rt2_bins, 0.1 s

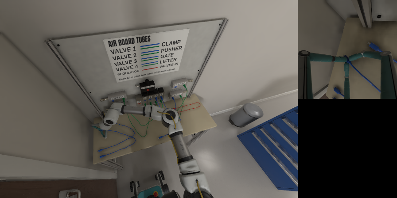R 627 262 14, 16 53 -84, -23 -80 -55, 8, tips 0 -8 165, 11 5 167, -11 4 167. Base. Head -16 53. Camera 221 -24 864, 57 -17 -80, -28 -96 0

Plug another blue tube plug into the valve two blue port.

0 121 127 142 127 128 130 255 128 128 128 128 128 128 128 129 129 128 128 128 128 128
